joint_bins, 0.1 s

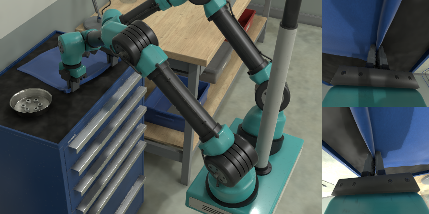R joints -16 42 90 -26 54 -51, 685 -140 140, 4 -1 -100, 99 -12 4, 6. L joints -19 48 81 -23 58 -65, 716 91 140, 4 -1 -100, -99 12 -4, 6. Camera -277 1285 1201, 36 -71 -60, -88 -47 2

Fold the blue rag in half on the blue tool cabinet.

127 125 128 130 132 125 16 126 124 130 129 130 131 12
